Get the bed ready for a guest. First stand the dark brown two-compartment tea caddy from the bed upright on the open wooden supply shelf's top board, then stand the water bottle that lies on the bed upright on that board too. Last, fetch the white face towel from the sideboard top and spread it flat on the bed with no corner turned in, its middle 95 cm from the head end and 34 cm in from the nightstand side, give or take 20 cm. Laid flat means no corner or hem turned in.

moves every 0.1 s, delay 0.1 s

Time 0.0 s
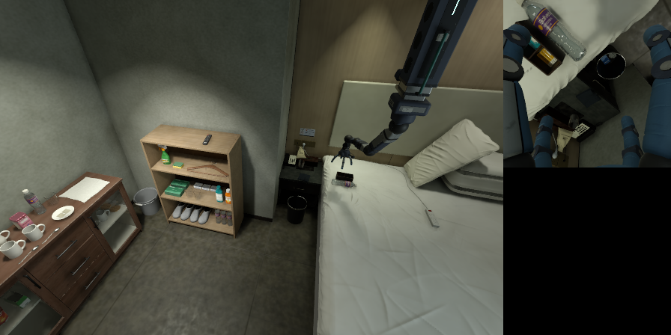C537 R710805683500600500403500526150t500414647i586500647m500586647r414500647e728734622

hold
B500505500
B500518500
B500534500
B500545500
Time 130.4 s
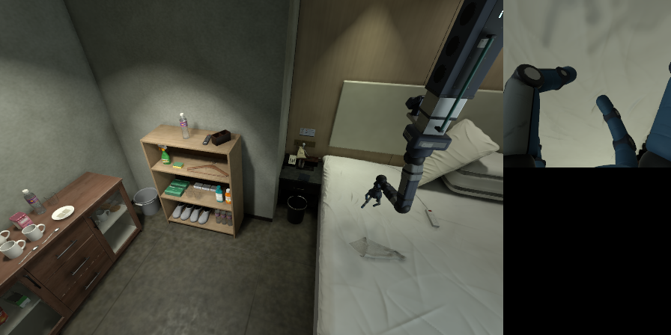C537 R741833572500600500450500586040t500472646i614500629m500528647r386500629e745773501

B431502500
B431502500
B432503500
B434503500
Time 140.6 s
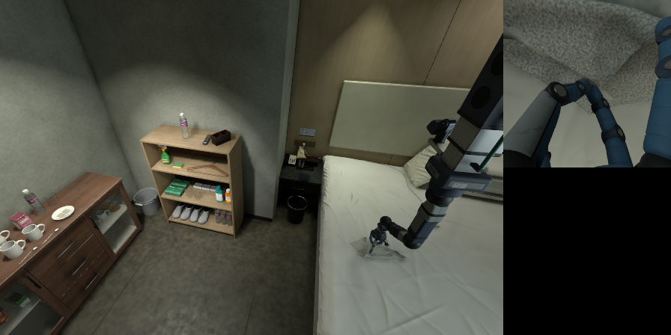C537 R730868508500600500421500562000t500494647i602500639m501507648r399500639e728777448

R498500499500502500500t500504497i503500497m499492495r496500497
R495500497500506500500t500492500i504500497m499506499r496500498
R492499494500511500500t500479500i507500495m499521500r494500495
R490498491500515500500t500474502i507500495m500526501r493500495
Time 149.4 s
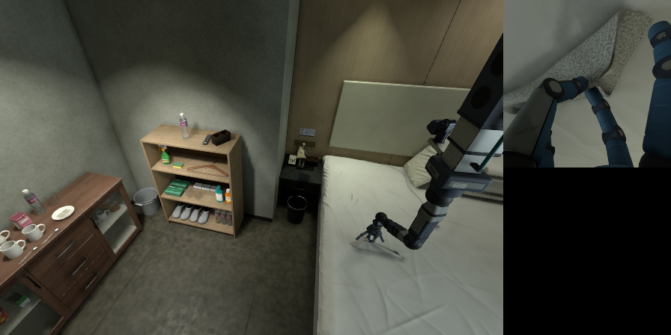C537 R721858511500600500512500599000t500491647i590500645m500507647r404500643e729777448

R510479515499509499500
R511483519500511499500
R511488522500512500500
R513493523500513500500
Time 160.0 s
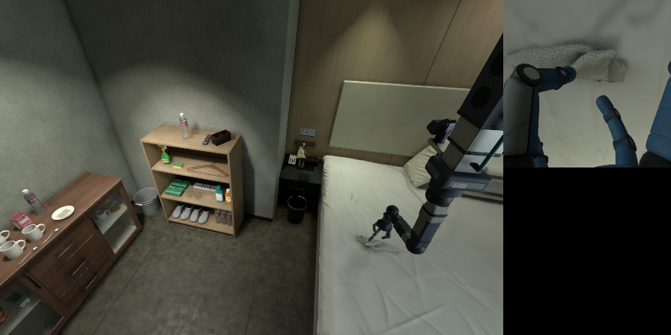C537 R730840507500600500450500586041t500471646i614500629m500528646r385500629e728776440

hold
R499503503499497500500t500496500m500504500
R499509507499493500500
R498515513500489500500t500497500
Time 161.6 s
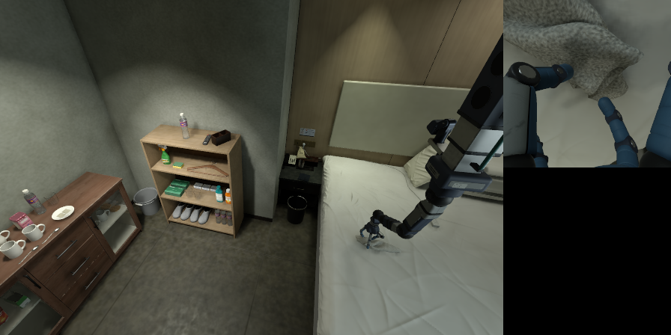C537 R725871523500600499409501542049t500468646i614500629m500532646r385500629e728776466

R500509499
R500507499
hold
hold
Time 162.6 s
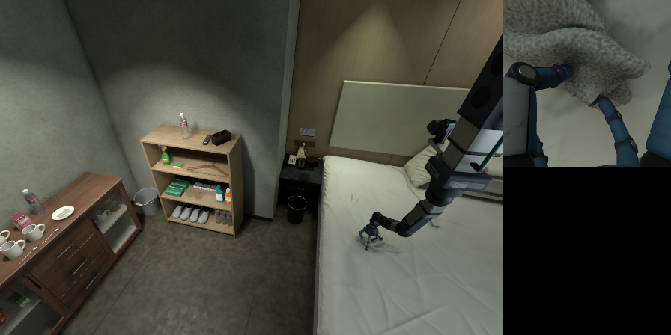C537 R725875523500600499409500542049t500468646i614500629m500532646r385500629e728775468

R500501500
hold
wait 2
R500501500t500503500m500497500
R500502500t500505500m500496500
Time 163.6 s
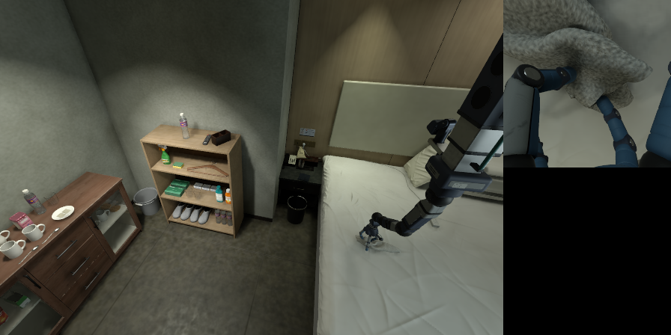C537 R725876523500600499409500542038t500474646i614500629m500528646r385500629e728775468

Rt500505500m500496500
Rt500505500m500496500
Rt500505500m500496500
Rt500505500m500496500
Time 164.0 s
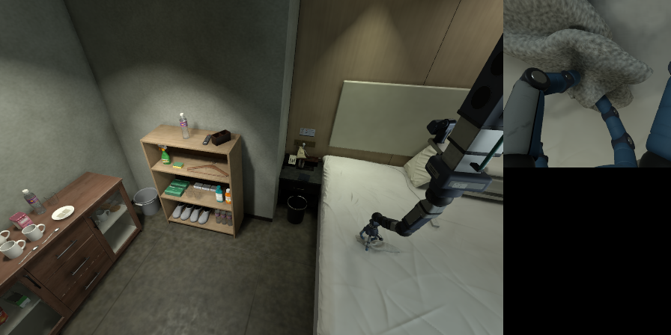C537 R725876523500600499409500542028t500480647i614500629m500523646r385500629e728775468

Rt500505500m500495500
Rt500505500m500495500
Rt500505500m500495500
Rt500505500m500495500
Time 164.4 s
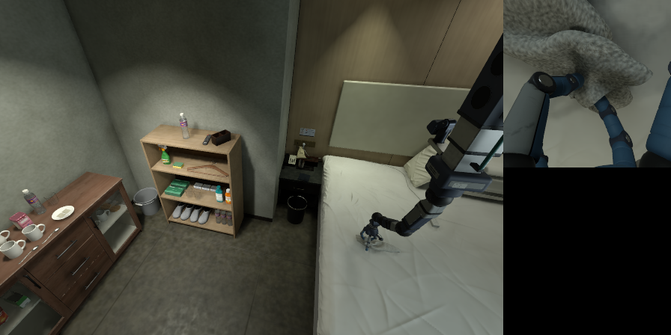C537 R725876523500600499409500542017t500485647i614500629m500518647r385500629e728775468

Rt500505500m500495500
Rt500506500m500495500
Rt500506500m500494500
Rt500506499m500494499
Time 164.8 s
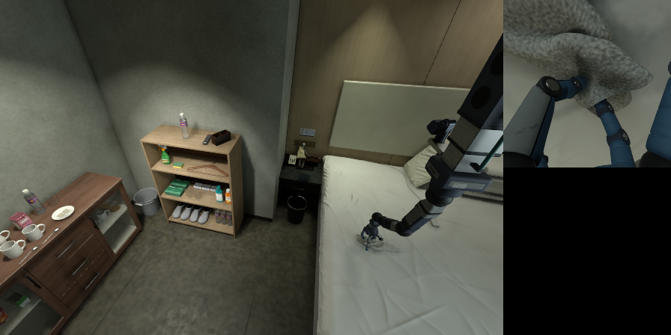C537 R725876523500600499409500542007t500491648i614500629m500514647r385500629e728775468

Rt500507499m500493499
Rt500508499m500492499
Rt500503498m500494498
Rt500515492i498500502m500480489r501500501
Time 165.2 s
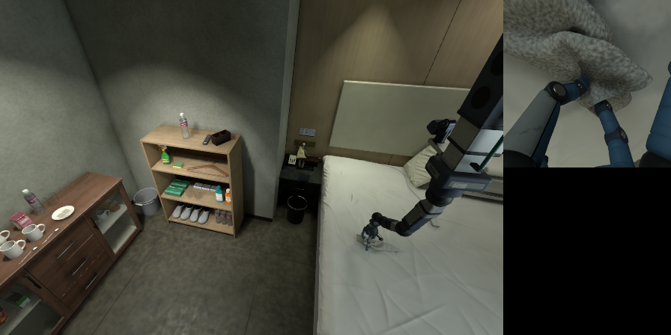C537 R725876523500600499409500542003t500494649i614500629m500513650r385500629e728775468

R500499501t500526483i495500504m500465476r504500504
R501492505500503500500t500533476i494500505m500457465r507500506
R503485510500507500500i494500505r508500506
R504484518500512500500i494500505r507500505
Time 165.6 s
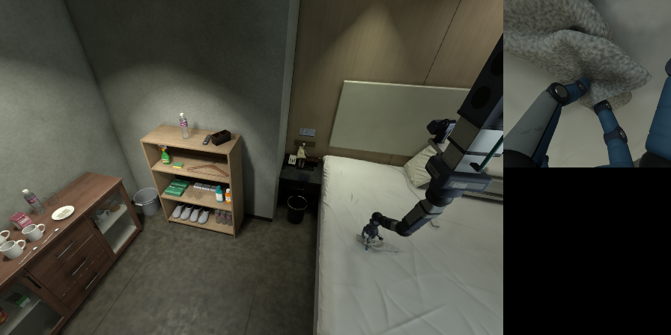C537 R725873525500600500411500545000t500495649i610500633m500511648r390500633e728775468

R505487525500516500500i494500505r506500505
R506492530500518500500i493500505r507500504
R507496529500518500500r507500504
R507496526500516500500r506500504
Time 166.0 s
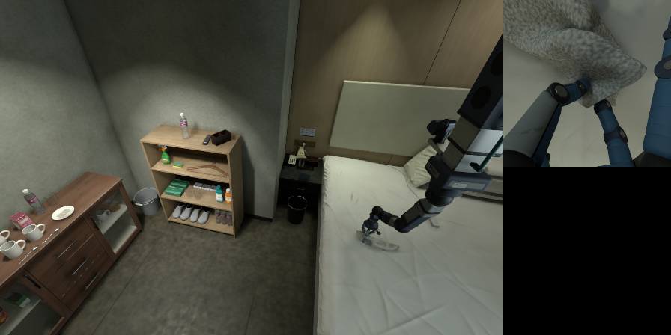C537 R728869536500600500424500565000t500495648i603500639m501511648r399500639e728772479

R505496520500513500500i498500501r507500504
R503498511500507500500i498500501
Ri497500502r503500502
Ri496500502r502500501
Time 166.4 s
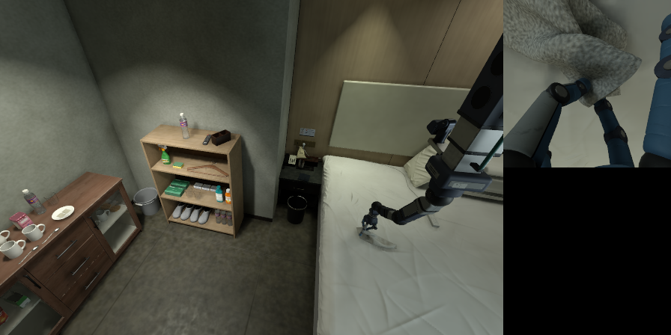C537 R730868543500600499435500576000t500495648i599500641m501511648r406500644e729770486

hold
Ri498500501r501500500
R501502499500498500500i498500501r501500500
R503505498500495500500i497500501r501500500
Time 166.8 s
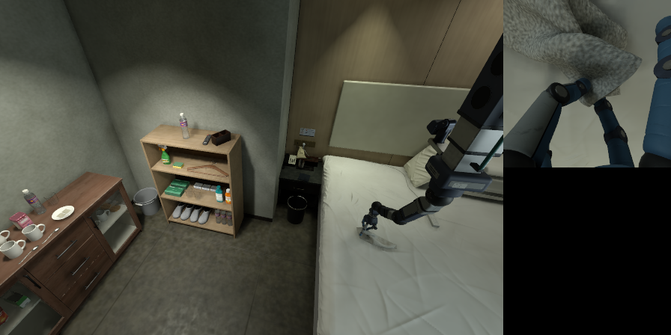C537 R730868542500600500434500575000t500495648i596500643m501511648r408500644e729770486

R504507497500493500500i498500501r502500501
R504507497500492500500i498500501r502500501
R503505498500494500500i497500501
Ri498500501
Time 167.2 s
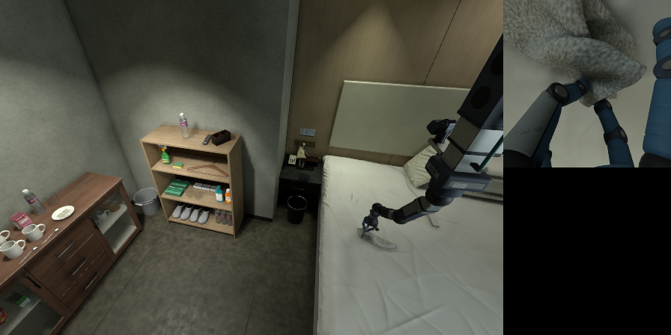C537 R731871541500600500427500568000t500495648i592500644m501511648r410500645e730769487

R500501499i498500501
Ri498500500
hold
Ri499500500
Rt500531477i501500500m499459467
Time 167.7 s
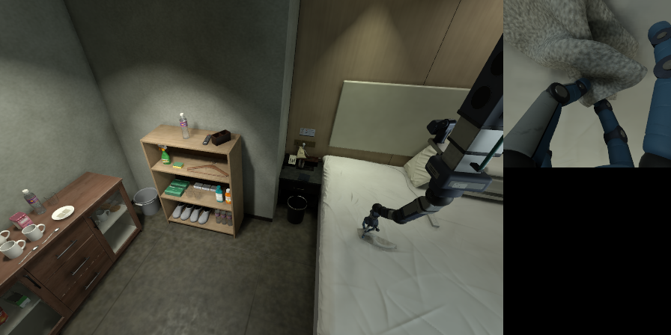C537 R731871541500600500426500568000t500495648i590500645m501511648r410500645e730769487

Rt500521485i508500497m499469478r493500496
Rt500503494i514500492m499489492r483500490
Rt500490499i518500489m499503498r483500490
Rt500490498i516500489m499506498r487500491
Rt500491499i511500492m499507499r489500491
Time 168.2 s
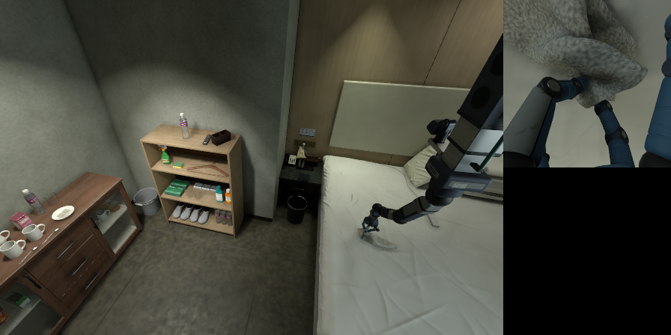C537 R731871541500600500426500568009t500487647i607500635m500512646r393500636e730769487

Rt500496500i507500494m499505501
Rt500500501m500501501
hold
Rt500501500
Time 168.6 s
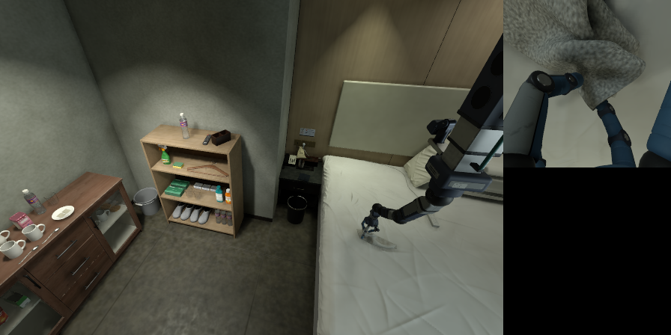C537 R731871541500600500426500568016t500484647i614500629m500516647r386500629e730769487

hold
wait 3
R500495500
R500491500
R500494500
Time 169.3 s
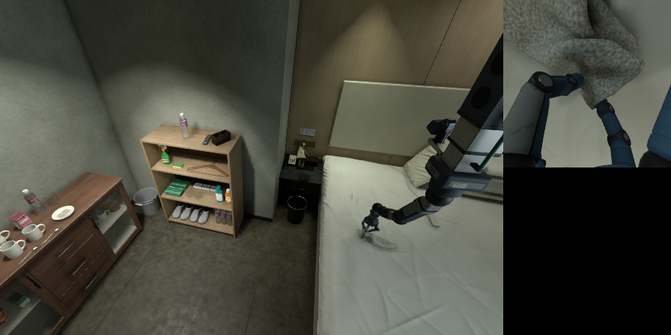C537 R731869541500600499426500568016t500484647i614500629m500516647r386500629e729770485

R500498501
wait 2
Rt500502500m500498500
Rt500505500m500495500
Rm500495500
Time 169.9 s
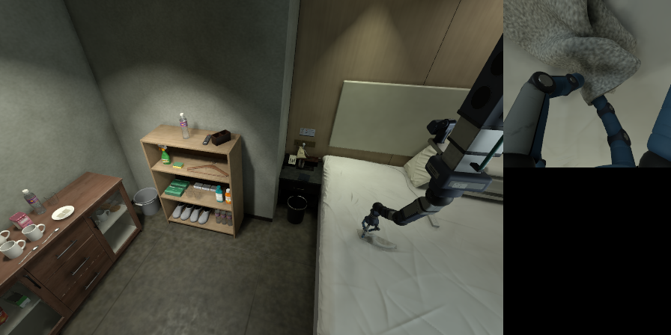C537 R731868541500600500426500568014t500485647i614500629m500515647r386500629e729770485

Rt500505500m500494500
Rt500505500m500494500
Rt500505500m500494500
Rt500505500m500494499
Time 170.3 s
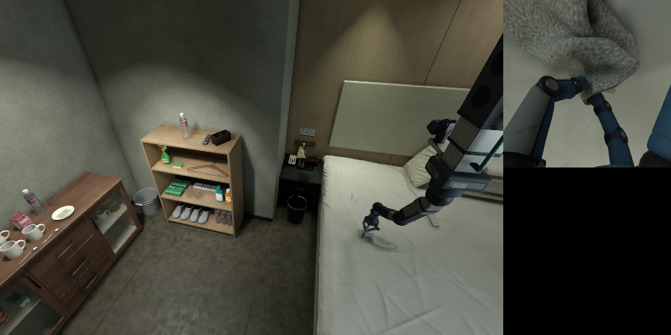C537 R731868541500600500426500568003t500491647i614500629m500509648r386500629e729770485

Rt500507499m500492500
Rm500491501
Rt500515492i498500502m500480488r502500502
Rt500526483i496500503m500463472r504500503
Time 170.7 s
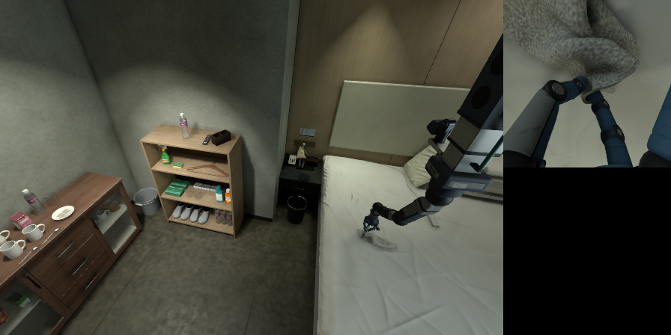C537 R731868541500600500426500568001t500492649i614500629m500509652r386500629e729770485

Rt500533476i494500505m500453458r506500505
Rt500530478i494500505m500453461r506500505
Ri494500505r506500505
Ri493500505r507500505
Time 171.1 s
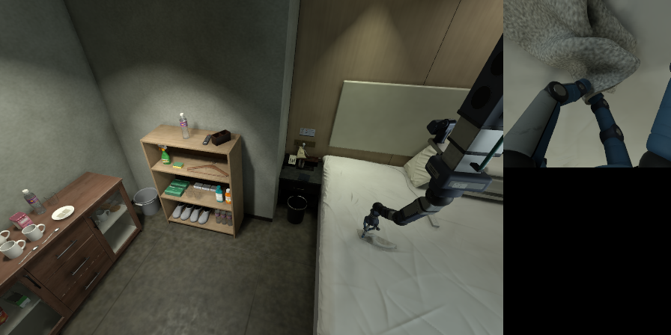C537 R731868541500600500426500568000t500495647i608500634m500509651r392500634e729770485

Ri493500504r507500504
Ri493500504r507500504
Ri493500504r507500504
Ri494500504r506500503
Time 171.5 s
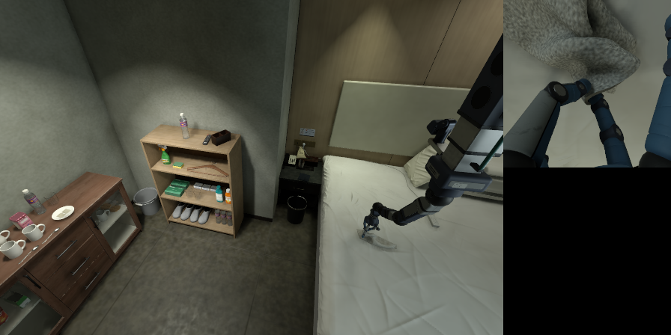C537 R731868541500600500426500568000t500495647i600500639m499509651r400500639e729770485

Ri494500503r506500503 B502500500
Ri494500503r505500503 B511498500
Ri494500503 B526495500
Rr503500502 B541493500
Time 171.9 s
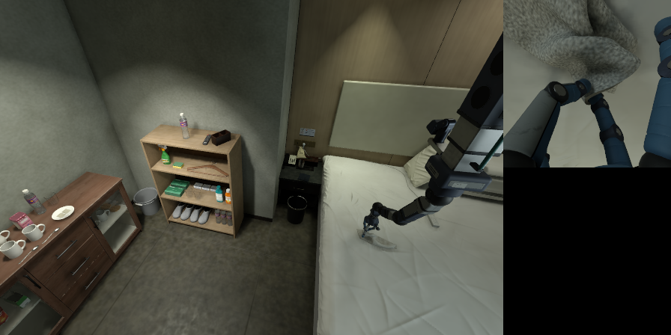C537 R732869544500600499426500568000t500496647i593500643m499509651r407500643e731770490

Rr504500502 B550491500
B553490500
Rr502500501 B549491500
B540493500
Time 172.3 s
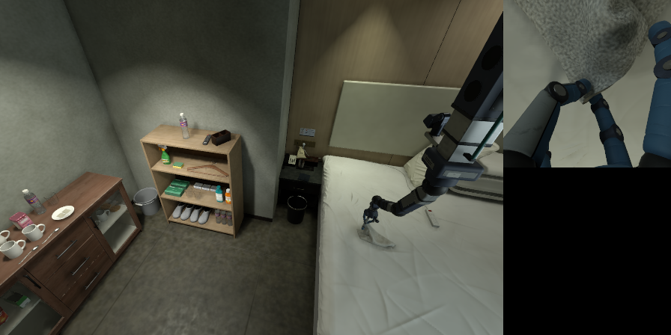C537 R740868565500600500426500568000t500495647i590500645m499509651r410500645e739770511

B527496500
hold
hold
hold
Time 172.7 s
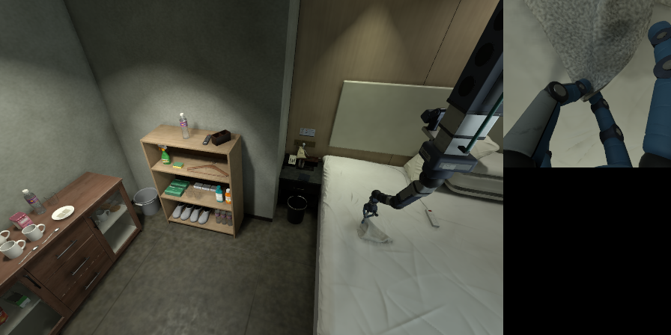C537 R743868575500600500426500568000t500496647i590500645m499509651r410500645e741770518

hold
hold
hold
hold
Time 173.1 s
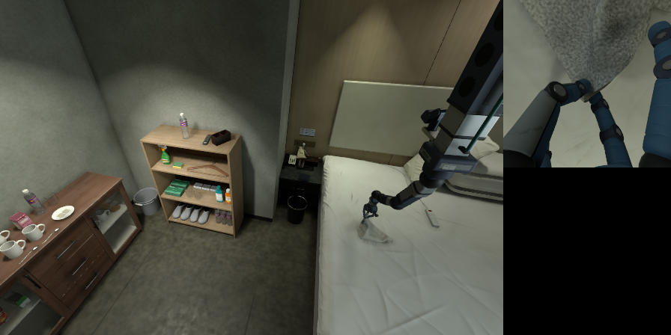C537 R743868574500600500426500568000t500496647i590500645m499509651r411500645e741770517

hold
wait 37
B502500500
B509498500
B520496500
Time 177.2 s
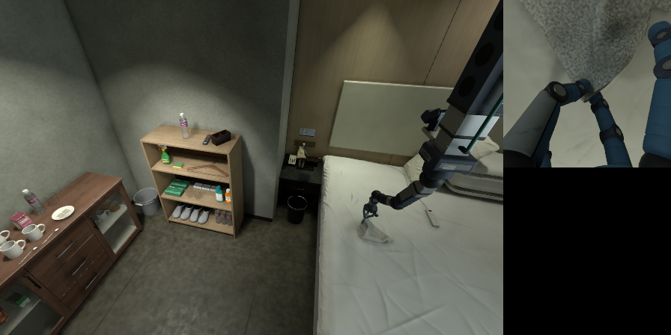C537 R743868574500600499426500568000t500496647i590500645m499509651r411500645e742770519

B532495500
B542493500
B551491500
B557490500
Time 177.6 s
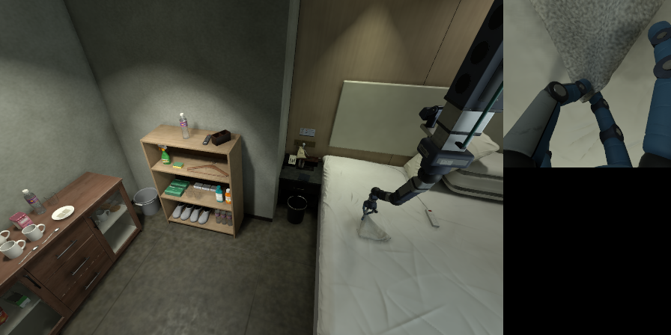C537 R748868589500600500426500568000t500496647i590500645m499509651r411500645e748770535

B561490500
B563489501
B564489501
B562489500
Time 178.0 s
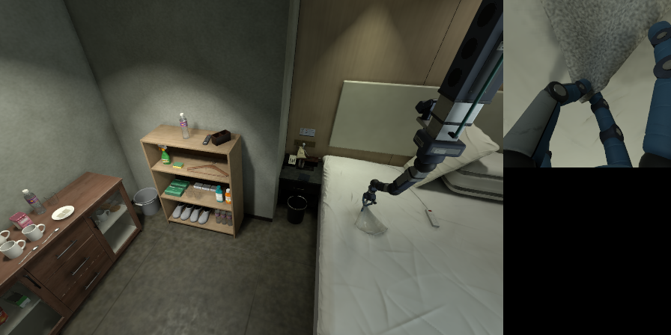C537 R757868615500600500426500568000t500496647i590500645m499509651r411500645e757770562

B557490500
B551491500
B543493500
B533494500
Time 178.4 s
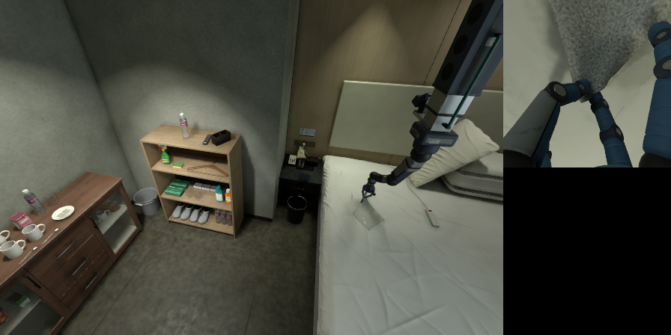C537 R766868639500600500426500568000t500496647i590500645m499509651r411500645e765770584

B522496500
B511498500
hold
hold
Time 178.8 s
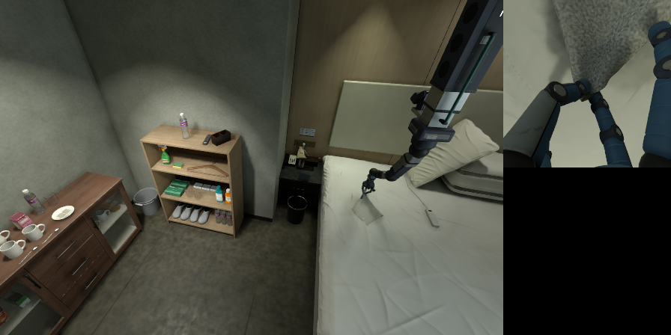C537 R769868647500600499426500568000t500496647i590500645m499509651r411500645e767770590

hold
hold
hold
hold
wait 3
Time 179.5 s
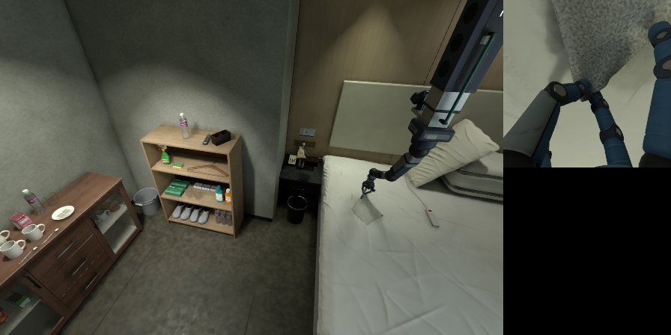C537 R769868646500600500426500568000t500496647i590500645m499509651r411500645e767770590

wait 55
B499500500
B495501500
B489501500
B483502500
B478502500
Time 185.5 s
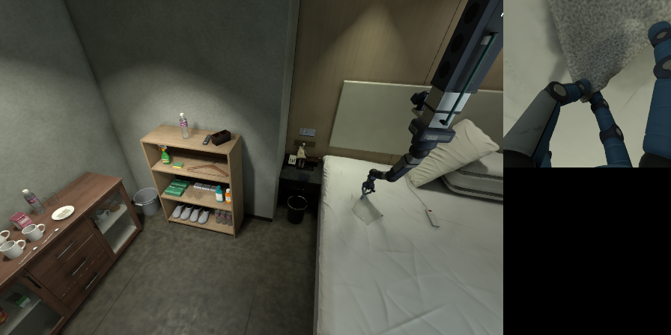C537 R768868642500600499426500568000t500496647i590500645m499509651r411500645e766770585

B472503500
B466504500
B460504500
B456504500
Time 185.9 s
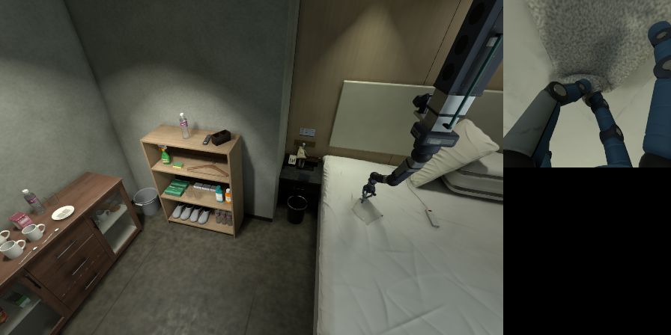C537 R763868628500600499426500568000t500496647i590500645m499509651r411500645e762770571

B451505500
B447506500
B443506500
B439506500
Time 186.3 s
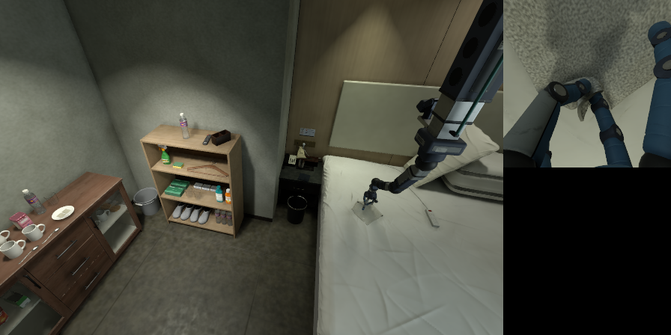C537 R757868606500600499426500568000t500496647i590500645m499509651r411500645e756770549

B436507500
B434507500
B432507500
B430507500
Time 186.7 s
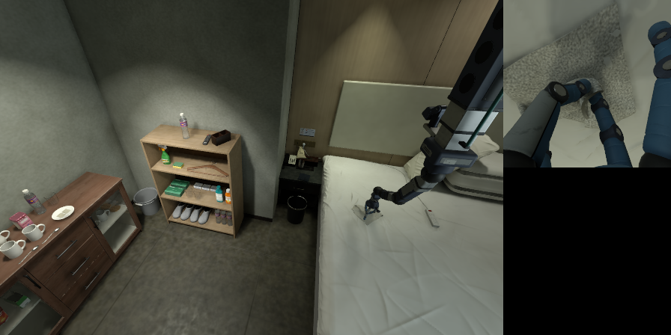C537 R749868578500600499426500568000t500496647i590500645m499509651r411500645e748770521

B429508500
B428508500
B428508499
B428507499
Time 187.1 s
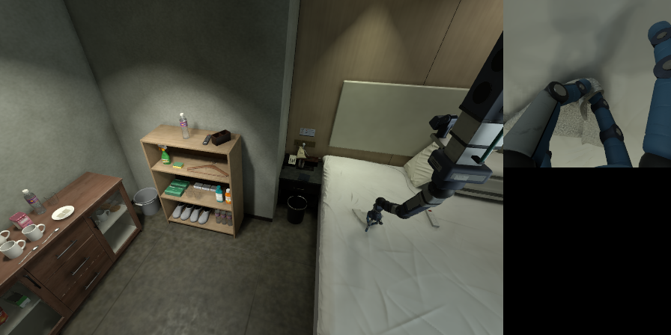C537 R741868547500600499426500568000t500496647i590500645m499509651r411500645e739770490

B429507500
B431507500
B433507500
B436507500
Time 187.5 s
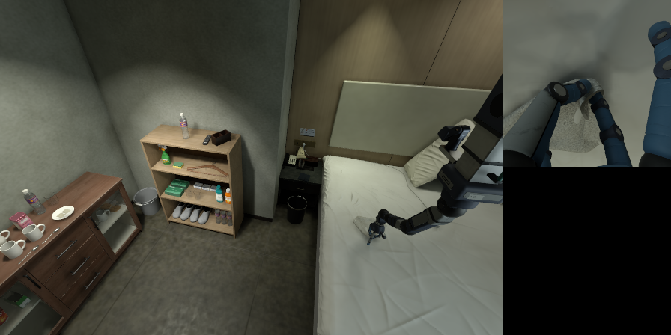C537 R732868517500600499426500568000t500496647i590500645m499509651r411500645e731770460

B438507500
B441506500
B445506500
B450505500
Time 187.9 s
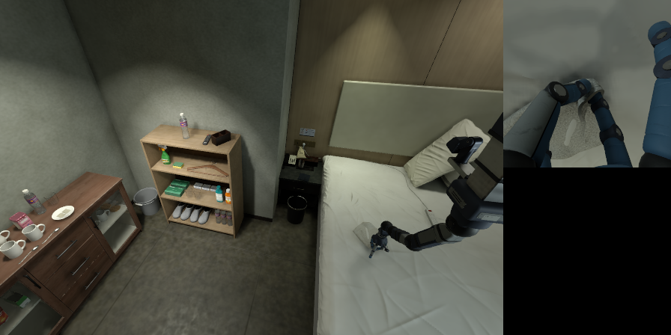C537 R725868491500600499426500568000t500496647i590500645m499509651r411500645e723770435

B455505500
B459504500
B464504500
B470503500
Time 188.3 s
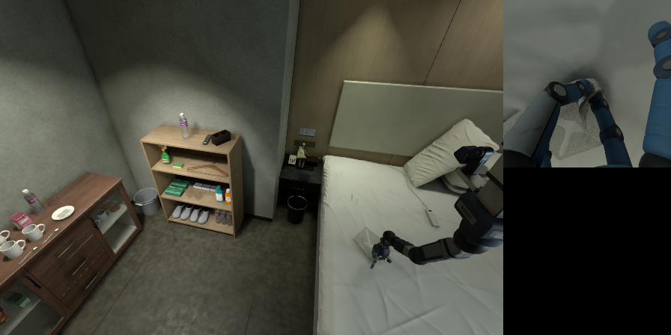C537 R720868474500600499426500568000t500496647i590500645m499509651r411500645e718770417

B476503500
B481502500
B487501500
B493500500
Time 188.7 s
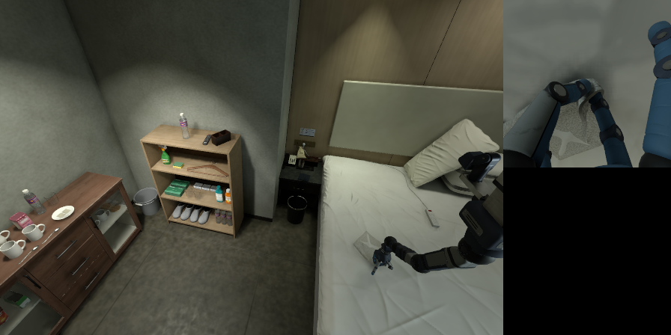C537 R717868465500600499426500568000t500496647i590500645m499509651r411500645e716770409

hold
hold
hold
hold
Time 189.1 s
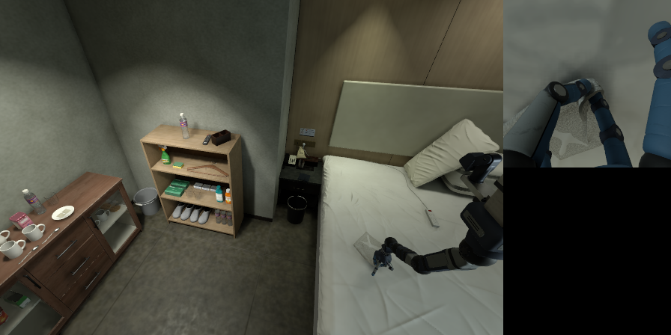C537 R718868465500600500426500568000t500496647i590500645m499509651r411500645e716770408

hold
hold
hold
hold
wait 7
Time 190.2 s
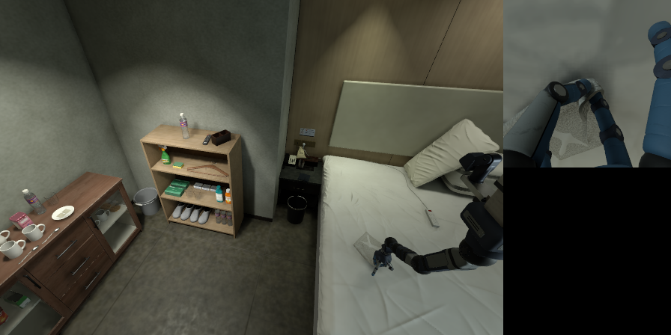C537 R718868465500600500426500568000t500496647i590500645m499509651r411500645e716770408

hold
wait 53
B503500500
B508499500
B515499500
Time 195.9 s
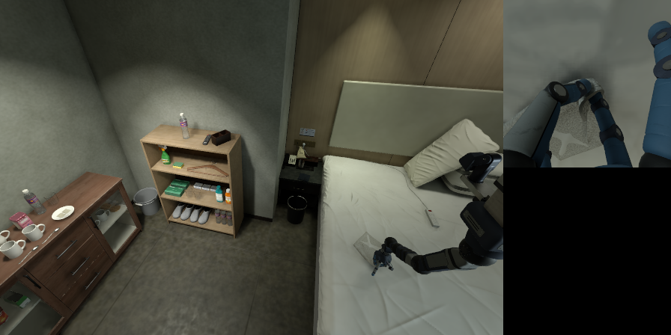C537 R718868466500600500426500568000t500496647i590500645m499509651r411500645e716770410

B521498500
B526498500
B531497500
B536497500
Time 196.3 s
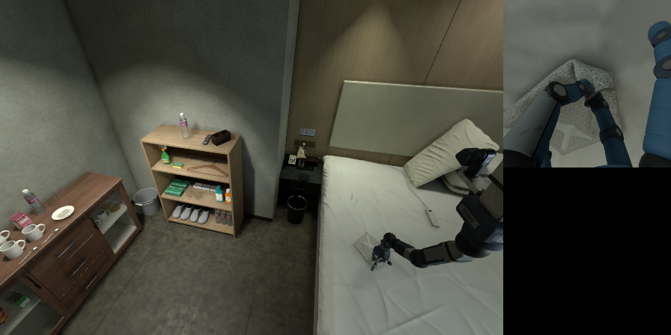C537 R721868477500600500426500568000t500496647i590500645m499509651r411500645e719770420

B542496500
B546496501
B551496501
B555495500
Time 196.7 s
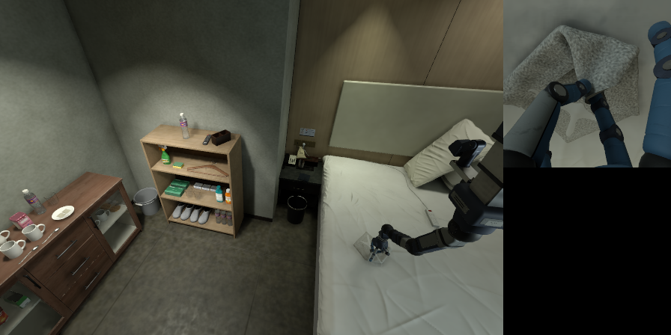C537 R726868496500600500426500568000t500496647i590500645m499509651r411500645e724770440

B558495500
B561495500
B565494500
B567494501
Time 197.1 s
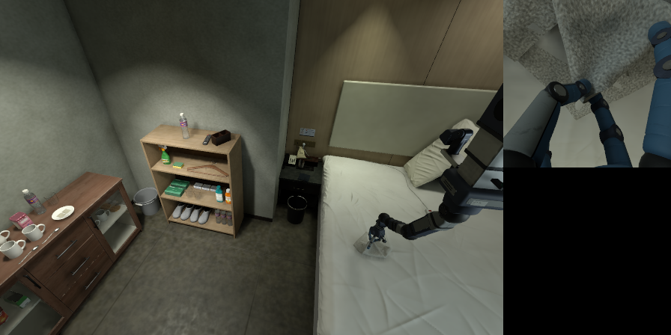C537 R733868523500600500426500568000t500496647i590500645m499509651r411500645e731770466

B569494501
B570494500
B572494500
B573494500
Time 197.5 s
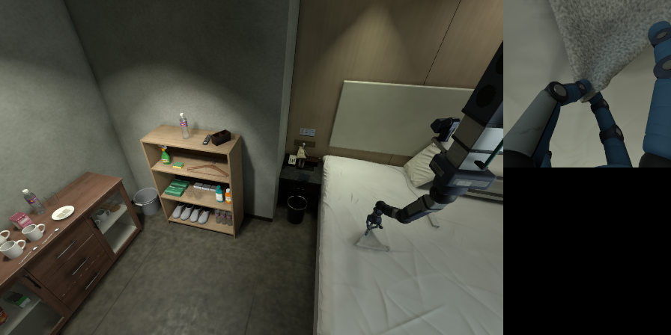C537 R740868553500600500426500568000t500496647i590500645m499509651r411500645e739770496

B572494501
B572493501
B571493500
B570494500
